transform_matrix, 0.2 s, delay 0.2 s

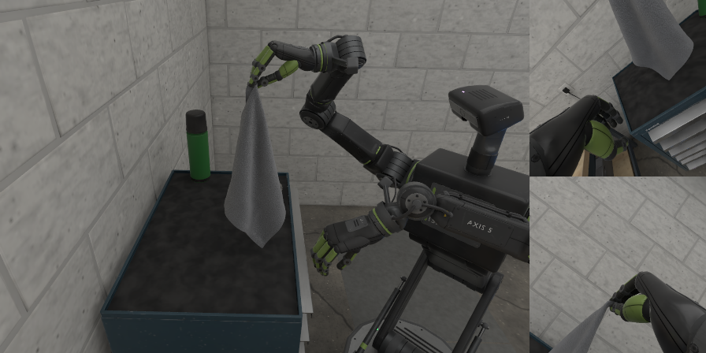R 514 -373 472, 60 -41 -68, 56 -39 73, 0, tips 17 46 124, 23 56 127, 6 43 123, -12 46 122, -28 49 109. L 535 -108 141, 12 -12 -99, -71 69 -17, 26, tips 15 -26 124, 21 -67 125, 4 -68 125, -13 -68 122, -27 -69 110. Camera 1040 188 673, -61 -62 -49, -72 70 2
right matrix: 0.572 0.555 0.604 0.514 0.820 -0.394 -0.415 -0.373 0.008 0.732 -0.681 0.472; gripper: 0.000; thumb: 0.017 0.046 0.124; index: 0.023 0.056 0.127; middle: 0.006 0.043 0.123; ring: -0.012 0.046 0.122; little: -0.028 0.049 0.109
left matrix: -0.697 -0.707 0.118 0.535 -0.717 0.687 -0.119 -0.108 0.003 -0.168 -0.986 0.141; gripper: 0.026; thumb: 0.015 -0.026 0.124; index: 0.021 -0.067 0.125; middle: 0.004 -0.068 0.125; ring: -0.013 -0.068 0.122; little: -0.027 -0.069 0.110

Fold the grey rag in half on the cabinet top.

right matrix: 0.572 0.555 0.604 0.514 0.820 -0.395 -0.415 -0.373 0.008 0.732 -0.681 0.472; thumb: 0.020 0.080 0.106; index: 0.020 0.031 0.116; middle: 0.005 0.037 0.120
left matrix: -0.697 -0.707 0.119 0.535 -0.717 0.687 -0.119 -0.108 0.003 -0.168 -0.986 0.141; little: -0.027 -0.070 0.110
